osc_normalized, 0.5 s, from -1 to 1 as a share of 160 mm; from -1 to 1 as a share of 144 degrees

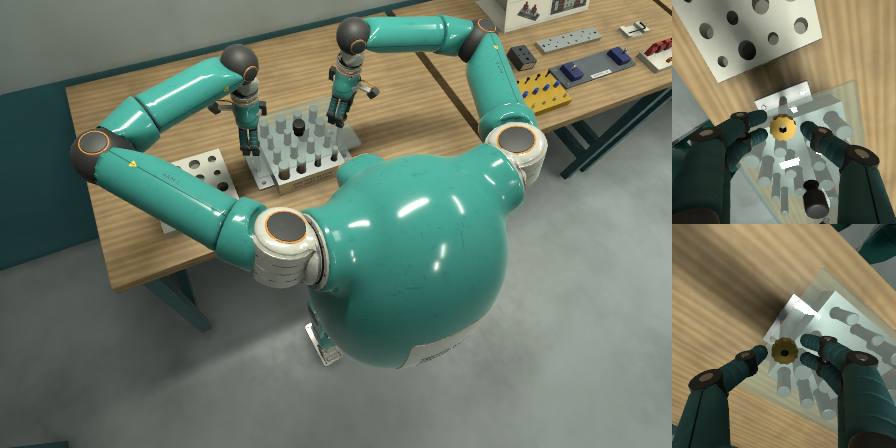R 395 -73 996, 0 0 -100, -61 79 0, 36, tips 0 -27 145, 12 26 146, -12 26 147. L 397 172 996, 1 0 -100, 91 -41 1, 36, tips 0 27 145, 12 -26 147, -12 -26 147. Base. Camera -211 302 1771, 37 -26 -89, -43 -90 8

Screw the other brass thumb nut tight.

[0.002, 0.014, 0.004, -0.004, 0.000, 0.445, 0.43, 0.000, 0.000, 0.000, 0.000, 0.000, 0.000, 0.000, 0.000, 0.000, -0.006, 0.007, -0.003, -0.002, 0.002, 0.444, 0.42, 0.000, 0.000, 0.000, 0.000, 0.000, 0.000, 0.000, 0.000, 0.000, 0.000, 0.000, 0.000]
